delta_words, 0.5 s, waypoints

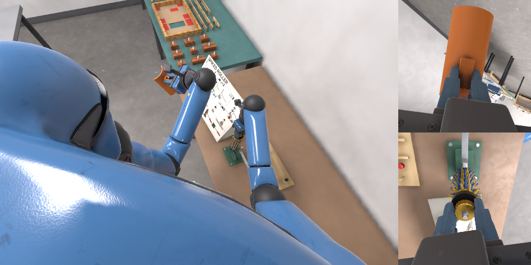R 193 734 369, 0 100 0, -86 0 -51, 28. L -123 547 524, -63 56 54, -44 32 -84, 17. Base. Camera 1747, 0 89 45, 100 0 0

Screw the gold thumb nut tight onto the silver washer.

R right 0 tipaway 0 open 16 L right 0 close 8
